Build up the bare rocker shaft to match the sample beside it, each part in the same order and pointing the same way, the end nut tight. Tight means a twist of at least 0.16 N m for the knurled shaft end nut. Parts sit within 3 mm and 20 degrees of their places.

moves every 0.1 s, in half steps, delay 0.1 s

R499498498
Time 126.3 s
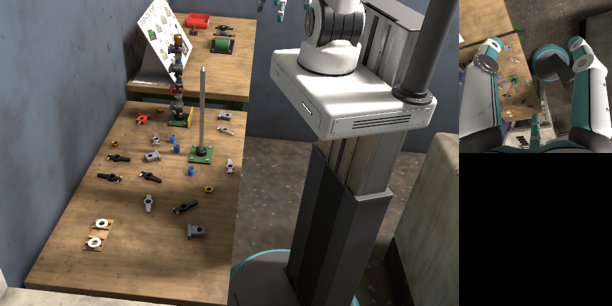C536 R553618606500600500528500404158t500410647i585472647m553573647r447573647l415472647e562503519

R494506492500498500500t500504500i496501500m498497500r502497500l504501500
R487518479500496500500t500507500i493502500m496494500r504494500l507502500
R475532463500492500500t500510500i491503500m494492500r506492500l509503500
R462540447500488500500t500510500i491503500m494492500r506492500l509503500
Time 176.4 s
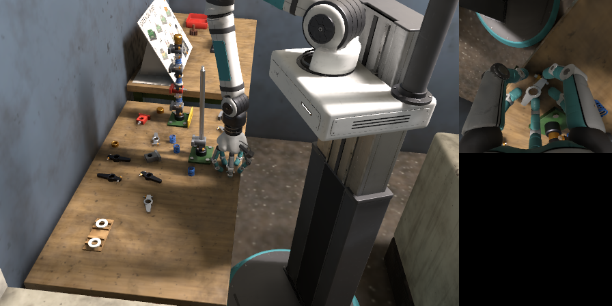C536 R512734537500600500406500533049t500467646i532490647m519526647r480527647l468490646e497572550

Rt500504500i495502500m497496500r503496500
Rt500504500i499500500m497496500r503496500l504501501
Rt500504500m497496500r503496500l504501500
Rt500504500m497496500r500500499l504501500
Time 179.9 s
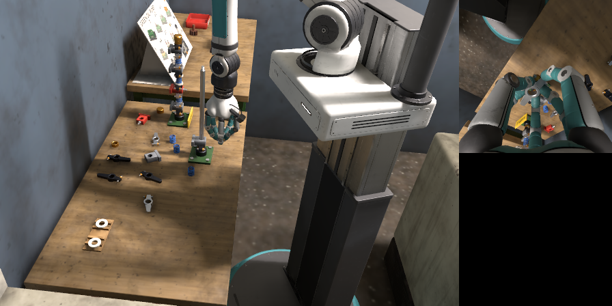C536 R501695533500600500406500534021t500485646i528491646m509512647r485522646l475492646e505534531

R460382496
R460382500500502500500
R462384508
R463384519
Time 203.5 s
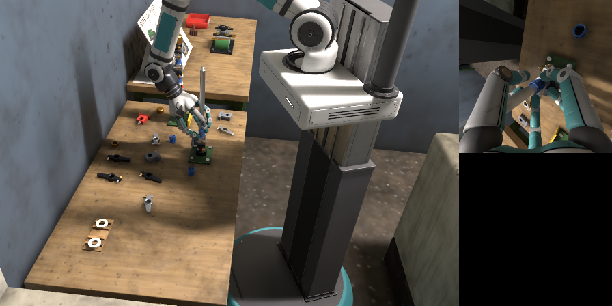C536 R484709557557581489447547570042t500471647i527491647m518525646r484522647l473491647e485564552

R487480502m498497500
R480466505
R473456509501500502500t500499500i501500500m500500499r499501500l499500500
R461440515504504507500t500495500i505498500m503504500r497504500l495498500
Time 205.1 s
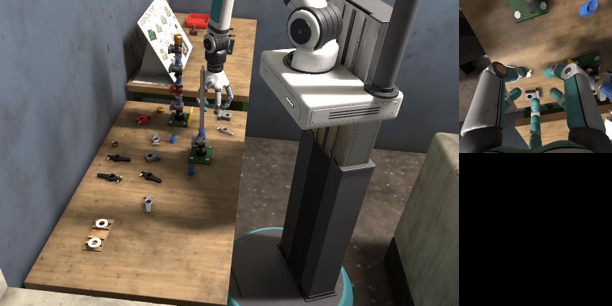C536 R497711598500600500474500597057t500463647i534489647m521530647r479529646l466489647e513548578

R538536503500512500500
R521522498
R510512497502502499500
hold
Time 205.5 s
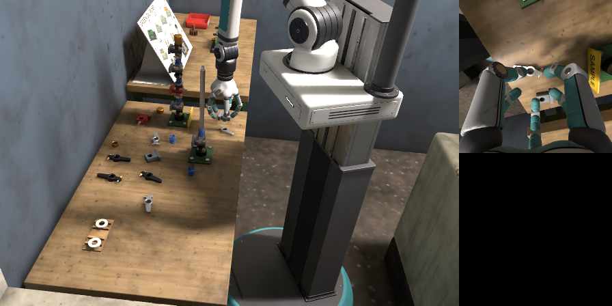C536 R504718599500600500481500598057t500463647i534489647m521530647r479529646l466489647e515555586

hold
R501498497
hold
hold
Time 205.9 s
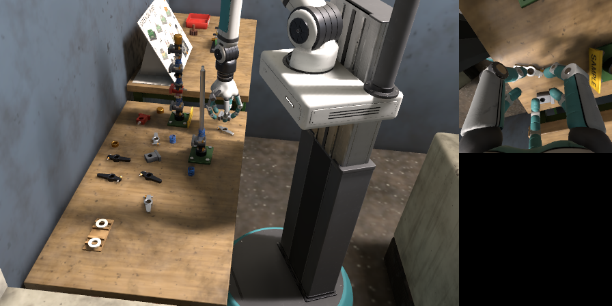C536 R504718599500600500482500598057t500463647i534489647m521530647r479529646l466489647e514555586

hold
hold
hold
R503498496
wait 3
R502520499
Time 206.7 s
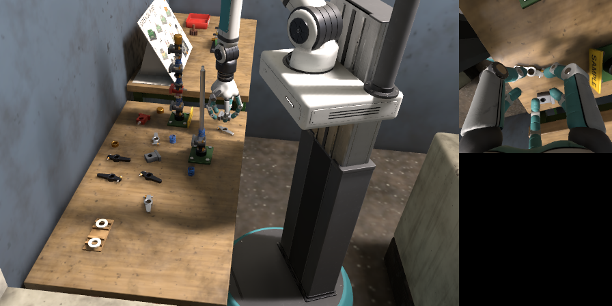C536 R504718599500600500482500598057t500463647i534489647m521530647r479529646l466489647e514555586

R502542499
R503552501
R501550502
R503544501
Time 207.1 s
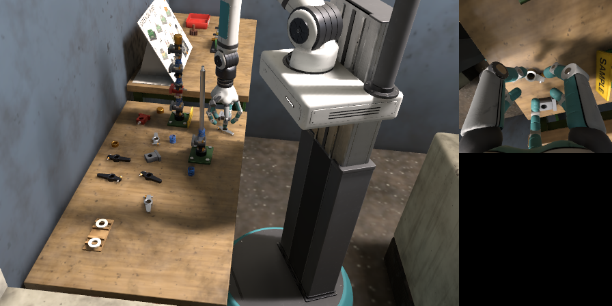C536 R504726599500600500481500598057t500463647i534489647m521530647r479529646l466489647e512562589

R500534500
R502522499
R501512497
R502504499
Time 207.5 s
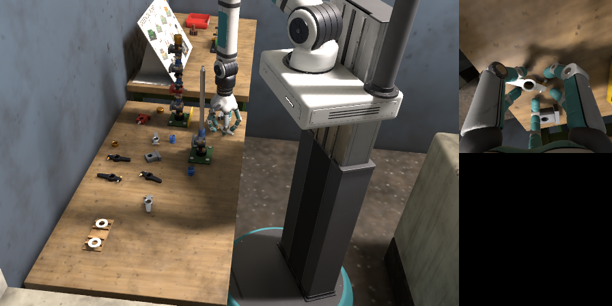C536 R504734600500600500482500598057t500463647i534489647m521530647r479529646l466489647e510570592

hold
hold
R501500497t500502500i498500500m499499500r501499500l502501500
Rt500505500i495501500m497496500r503496500l505502500
Rt500505500
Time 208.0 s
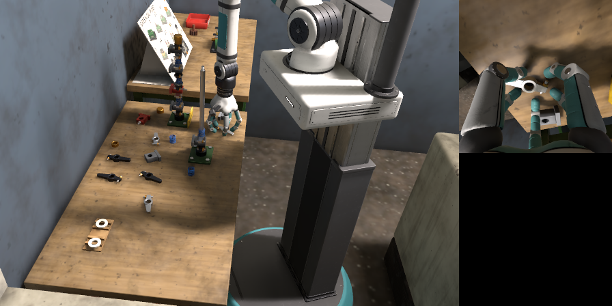C536 R504734599500600500482500598055t500464647i534489647m521529647r479529646l466489647e510570592

Rt500505500i495502500m497496500r503496500l505501500
Rt500505500i495502500m497496500r503496500l505501500
Rt500505500i495502500m497496500r503496500l505501500
Rt500501500i495502500m497496500r503496500l505501500
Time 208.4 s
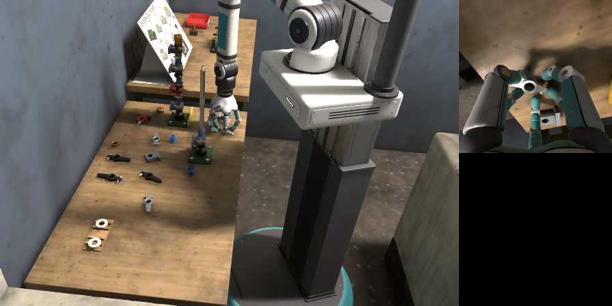C536 R504734599500600500482500598043t500471647i528491647m517524647r483524646l472491647e510570592

Ri495501500m500499500r503496500l505502500
Ri495501500r503496500l500500499
Ri495502500r503496500l500500499
Ri495502500r503496500
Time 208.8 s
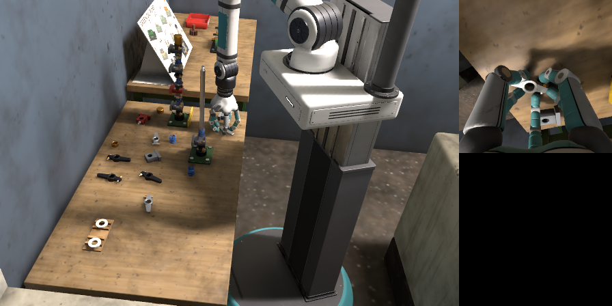C536 R504734599500600500482500598039t500471647i522493647m517523647r486519647l473491647e510570592

Ri495502500r503496500
Ri495502500r503496500
Ri495502500r503496500
Ri495502500r503496500
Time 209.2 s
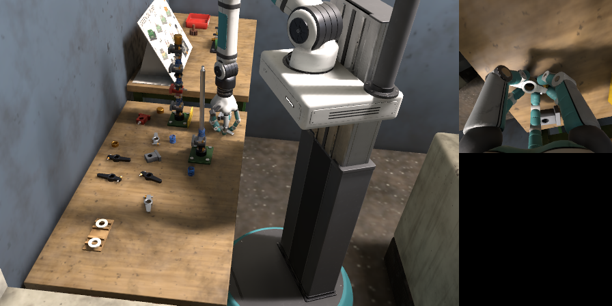C536 R504734599500600500482500598035t500471647i517494647m517523647r489515647l473491647e510570592

Ri494502500r503496500
Ri494502500
Rt500504498i495502497m497495498r503496497l505502498
Rt500508497i490504493m493491496r507491493l510504496
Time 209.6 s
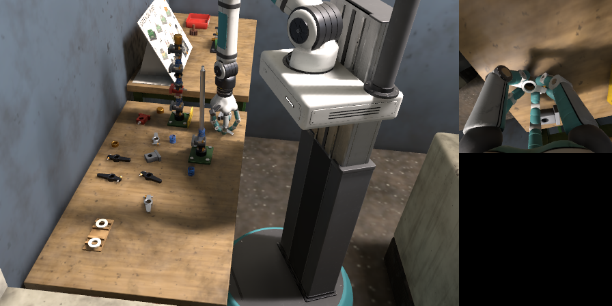C536 R504734599500600500481500598033t500471647i514495648m517523647r490513648l472491647e510570592

Rt500511496i486505490m491488494r509488491l515505494
hold
Rm492489494l513503494
hold
R502498499t500508496i488504493r508490493
R504488498t500508497i490504494m493491495r507491494l511502496
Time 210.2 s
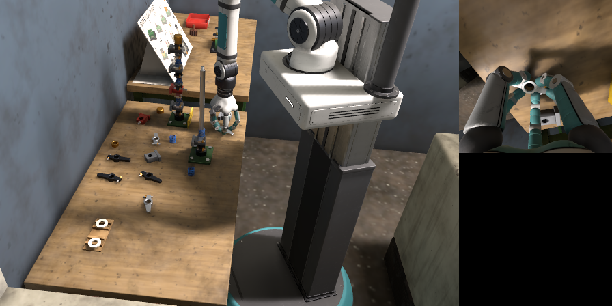C536 R504734599500600500482500598030t500473646i513495647m516522646r491512647l474492646e510570592

R501472497t500507497r507492494
R493446495500496500500i491504495m494492496l510502496
R485426492500490500500r507493495
R474408489500470500500t500507497i492504495r506493495l510502496
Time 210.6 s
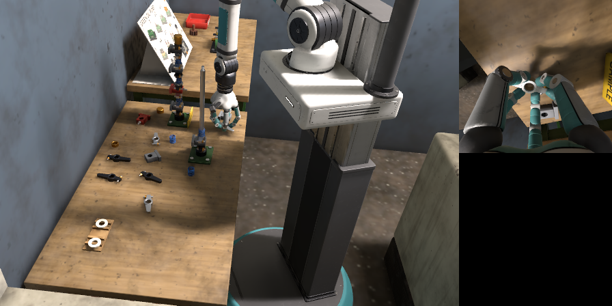C536 R504728599500600500480500598030t500473646i513495647m516522646r491512647l474492646e511564590

R463396485500448500500
R458390483500432500500
R458390483500424500500t500506497m494493496l510501496
R457390481500420500500
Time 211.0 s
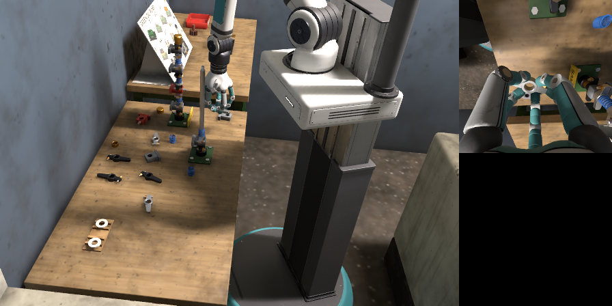C536 R496707596500600500448500585030t500473646i514495647m516522646r491512647l474492646e515546577

R457392477497420499500
R460394469497420499500
R465394462500420500500
R467392456500420500500i493503496m495492497r506494496
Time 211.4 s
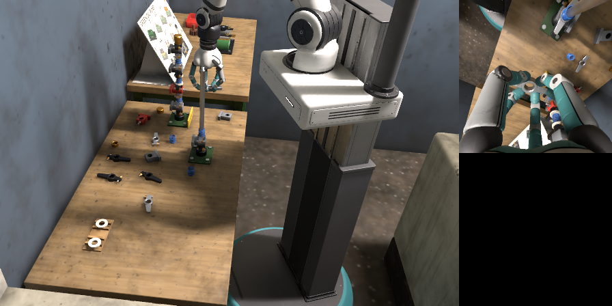C536 R487683591500600500408500540030t500472646i514495647m516522646r491512647l474491646e523530560

R466392455500422500500
R470396450500422500500
R479400441498420501500
R491408429497420499500
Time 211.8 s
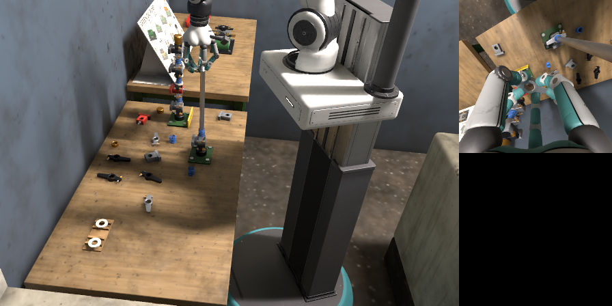C536 R480663583500600501401500488030t500472646i514495647m517522646r491512647l474491646e535520544

R502420416499422498500
R516448413500426500500
R531476419498434501500
R534498443497450499500
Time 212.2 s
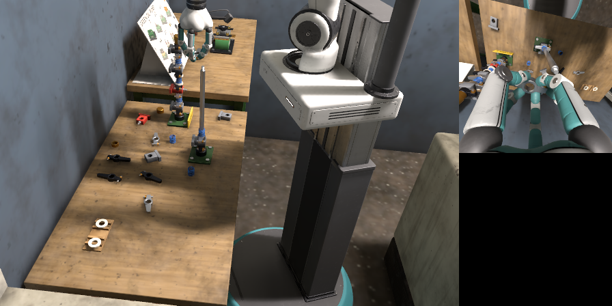C536 R480643564500600501429500429030t500473646i514495647m517522647r491512647l474491646e551515532

R530510467499468498500
R517512485499482498500
R506508495498492501500m493492496l510502496
hold
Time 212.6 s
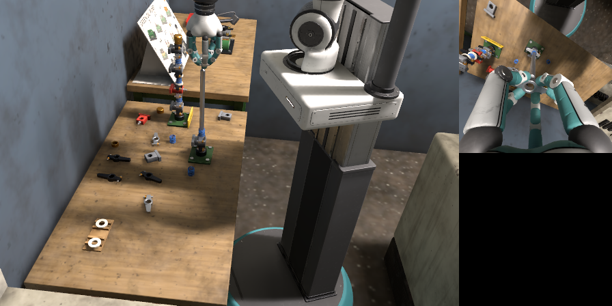C536 R486644554500600501452500413030t500473646i514495647m517522647r491512647l474491646e558515529

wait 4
R501498502
hold
hold
R499500503500508500500t500506498i494503497r506495496l510503495
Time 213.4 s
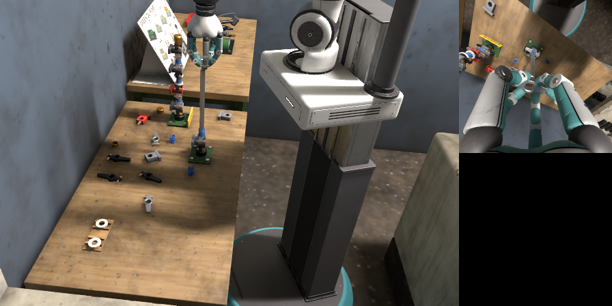C536 R486645554500600500452500412030t500473646i514495647m516522646r491512647l474491646e558515529

R496500502500516500500m494492496l509503496
R496500502500518500500t500505498i495503497m494493496r505496497l509502496
R498502501500516500500i494503497
R498506501500510500500l508501497
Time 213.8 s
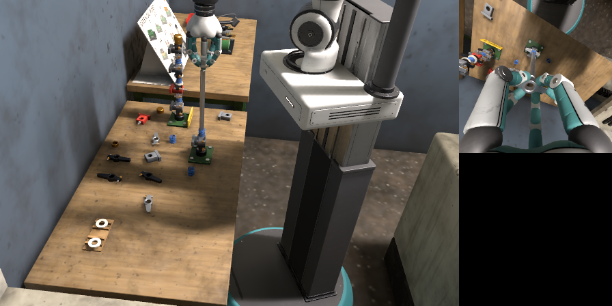C536 R485645555500600500444500417030t500473646i514495647m517522647r491512647l474492646e557515529

R500510500500504500500
R500514500r504496497
R501518502
R501518502
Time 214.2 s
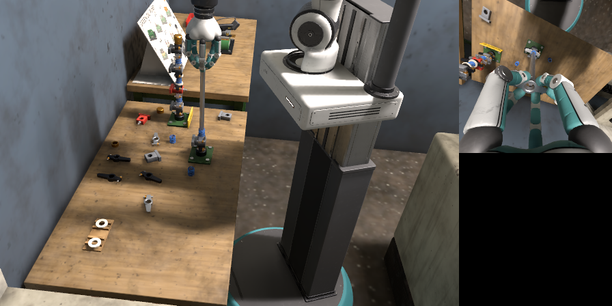C536 R485647554500600500440500420031t500473646i514495647m517522646r491512647l474492646e555515530

R501518502
R500526500
R501538502504500500500
R499538503515500499500
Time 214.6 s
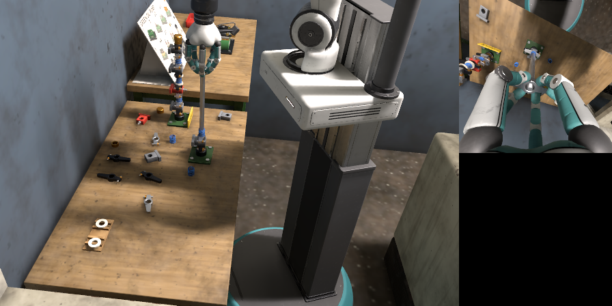C536 R485652554500600500440500420031t500473646i514495647m517523646r491513647l474492646e551515531

R500536500527500500500
R501536497534500501500
R501538497534500501500
R503540496534500501500t500504499i495502498l507501497
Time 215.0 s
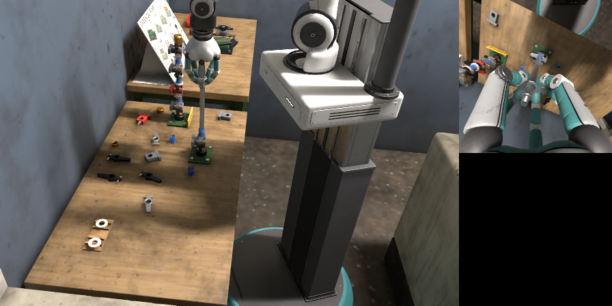C536 R485660554500599517440514421031t500473646i514496647m517523646r491513647l474492646e543516531

R503544496536500500500
R501544497536500500500
R501542497531500500500
R502546499521500501500i495502497m497494498r504496498
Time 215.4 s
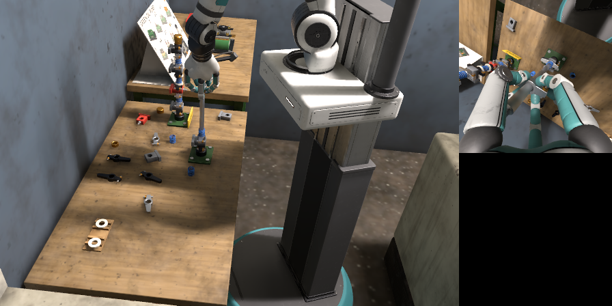C536 R485669554501591541441534427030t500472647i514495647m515521645r491512646l473491646e530520528

R503554501m499497499
R501566502
R501578502t500506497m500500499r503495497
R501584502
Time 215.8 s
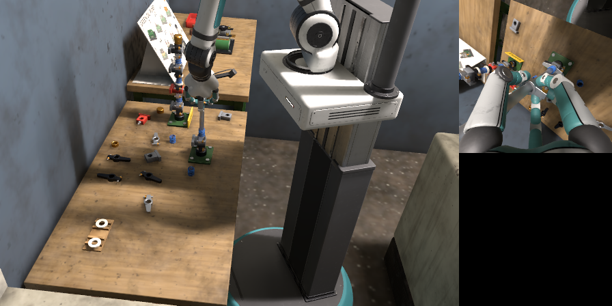C536 R485681554501587549441540430027t500472647i514496647m513518644r491513647l473492646e513529525

R501584502
R501574502
R500560500
R500544500i494500498m500500501r502494498
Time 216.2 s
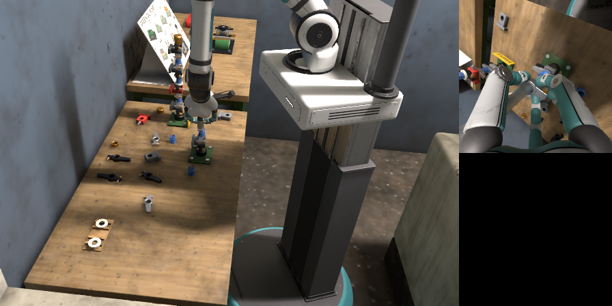C536 R485699554501587549441540430028t500473646i515496647m514519644r492513646l474492646e496543524

R500530500t500504498i495500498r501496498l506501497
Rt500501499i498500499m500499500r500499499l502500499
Rt500500499i500501500m500500499r500501500l499500500
R501500502t500499500i501500500r500501500
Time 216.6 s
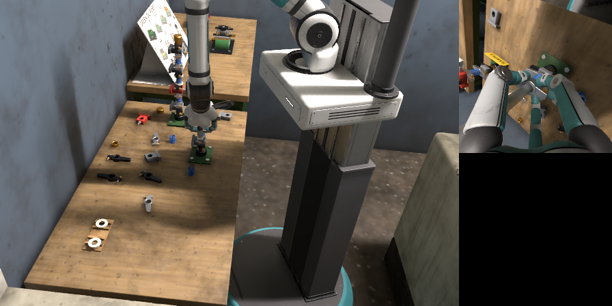C536 R485706554501587549441540430028t500472646i515496647m514519645r491513646l474492646e490550524

Rm501502500r499501500l499500500
Ri501499499r499501500
R501498502t500497500i503499499m502503500r498503500l497499500
Rt500493500i508497499m505507501r495507500l494498500
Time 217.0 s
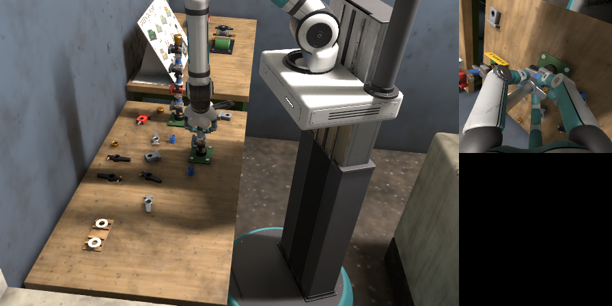C536 R485706554501587549440540430031t500470646i517496647m515520644r491514646l472492646e490550524

Rt500490500i514494499m507510501r491512500l491496500
Rt500494500i515494500m506509502r490513500l493497500
R502496499t500498500l497499500
R501486493t500502500m501502501r495505500
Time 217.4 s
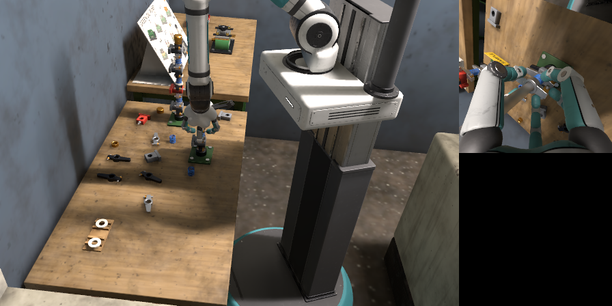C536 R485706554500587549440540430053t500461646i529491646m521529645r483524646l465488646e490550524

R502474486l501500500
R503464480m500499500
R498448474498502501500t500496500i505498500m502502500r497504500l497499500
R488430463496504502500t500494500i507498500m503504500r496505500l495498500
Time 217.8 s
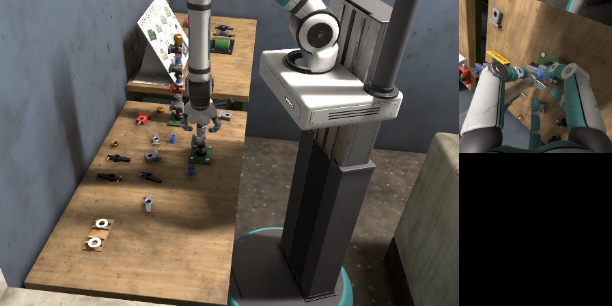C536 R485701551500587549440540430057t500463646i534489646m522531646r478529646l464488646e494545521

R466422464491510505500r497505500
R435426473484518508500i503499500
R408444495480522510500
R390476522478524509500
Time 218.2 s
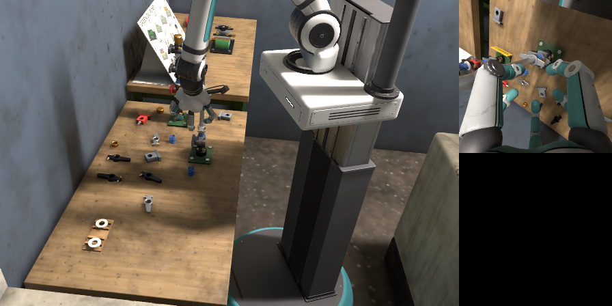C536 R477685543500590543434533433068t500457646i541487646m525534646r475534646l460487646e508532521

R389504547476526510500
R398522563476526510500
R407530572478526509500
R414536577477526507500
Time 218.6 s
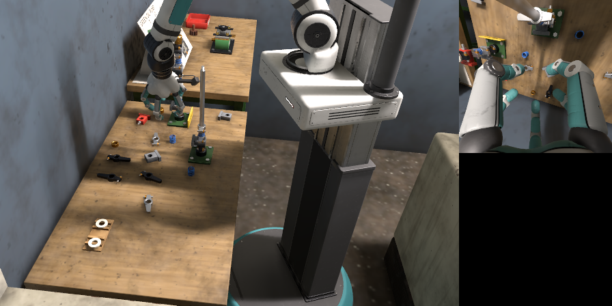C536 R453685551501596527420517442069t500457646i541487646m525534646r475535646l459486646e503536531

R421540583477528507500
R427544591478528505500
R437546597479526504500
R443548601482526505500
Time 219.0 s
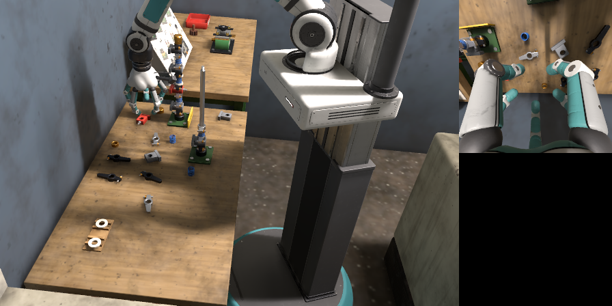C536 R435694569501600510409505459069t500457646i541487646m525534646r475535646l459486646e493549546

R452550600488528504500
R462552602495528503500
R475552600498526501500
R488552591501524502500
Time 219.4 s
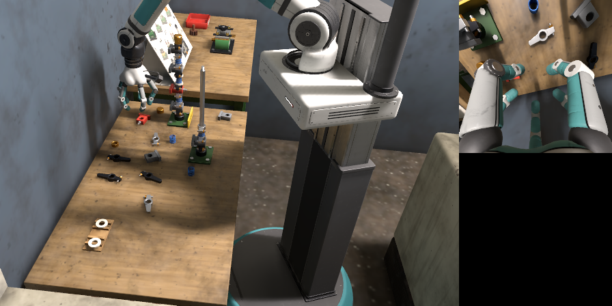C536 R424705591500600500402500478069t500457646i541487646m525534646r475535646l459486646e487568562

R500546574503520501500
R507536550503514501500
R510522529501510502500
R508510512
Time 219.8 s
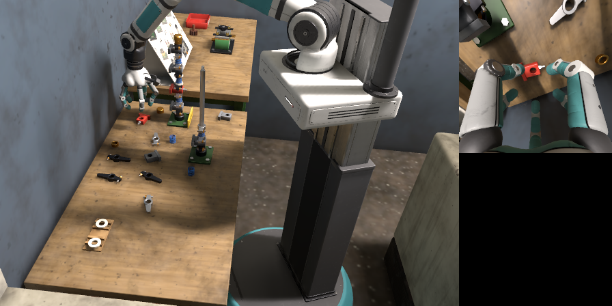C536 R422716607500600499400500493069t500457646i541487646m525534646r475535646l459486646e486582571

R505504502
hold
hold
hold
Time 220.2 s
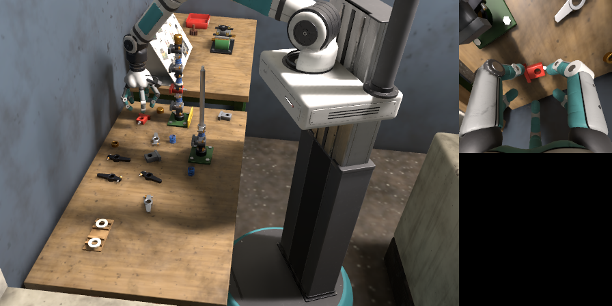C536 R423718609500600500400500495069t500457646i541487646m525534646r475535646l459486646e486584572

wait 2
R504496498
hold
R504496498
hold
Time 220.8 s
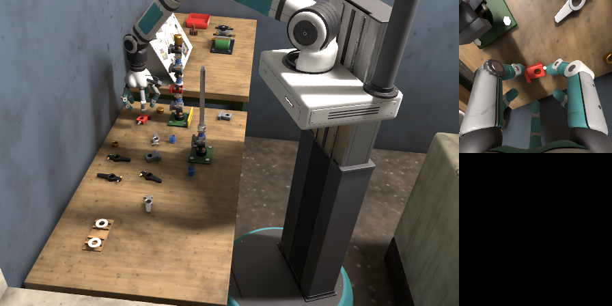C536 R423718609500600500400500495069t500457646i541487646m525534646r475535646l459486646e487584572

hold
R502518499
R502540499
R503552496
R501548497
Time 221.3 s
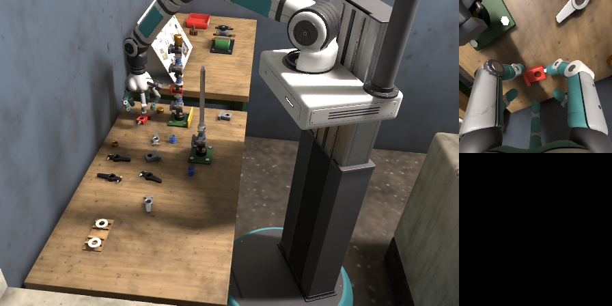C536 R423722609500600500400500495069t500457646i541487646m525534646r475535646l459486646e486587572

R502542499
R502534499
R504524498
R504514498
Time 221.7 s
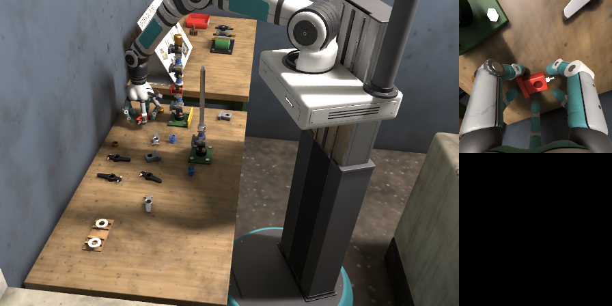C536 R423732609500600500400500495069t500457646i541487646m525534646r475535646l459486646e485596573

R502504499
hold
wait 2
Rt500503500i497501500m498498500r502497500l502501500
Rt500504500i495501500m497496500r503496500l504502500
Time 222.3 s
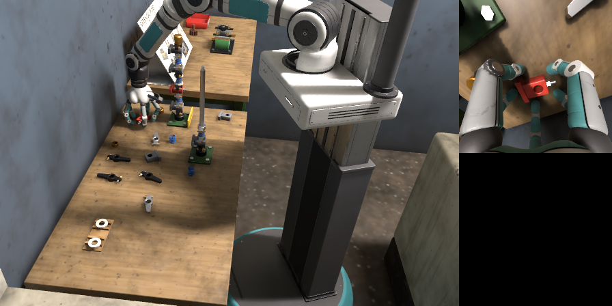C536 R423734609500600500400500495069t500457646i541487646m525534646r475535646l459486646e485598573

Rt500504500
Rt500504500i496501500m498496500r502496500l504501500
Rt500504500i496502500m498496500r502496500l504501500
Rt500504500i496502500m498496500r503496500l504501500
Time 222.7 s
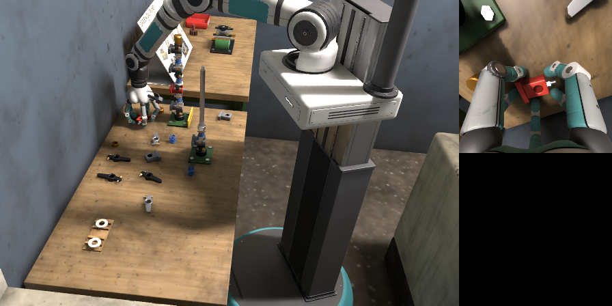C536 R423734609500600500400500495058t500463646i536488646m522530646r478530646l464488646e485598573

Rt500504500i496502500m497497500r503497500l504501500
Rt500504500i496501500m497497500r503497500l504501500
Rt500504500i500499500m497497500r503496500l499500500
Rt500504500m500501500
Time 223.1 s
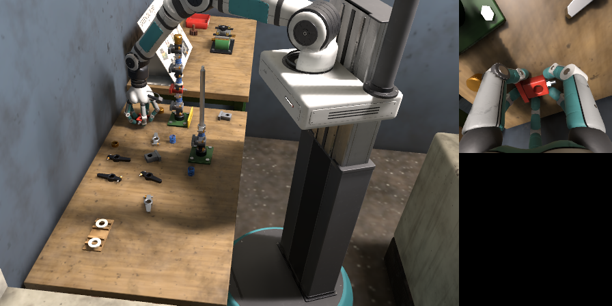C536 R423734609500600500400500495049t500468646i533490647m519527647r481526646l467489647e485598573

Rt500504500m501501500r503496500
Rt500504500m501501500r503496500
Rt500504500r503496500
Rt500504500r503496500
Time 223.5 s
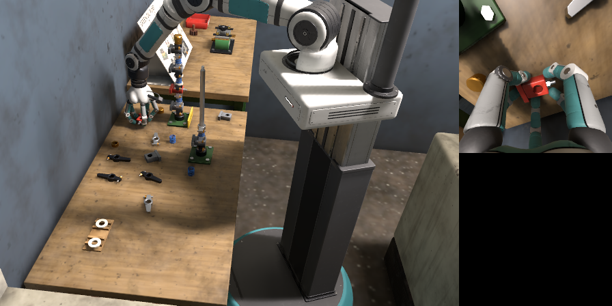C536 R423734609500600500400500495042t500473646i533489647m520527647r485522647l465489646e485598573

Rt500504500r503496500
Rt500499500i500501500r503496500
Rt500501500i498501500m499498500r501499500l501500500
Rt500506497i492503497m495493497r504494496l507502498
Rt500511495i486505495m491488494r507489493l514504495
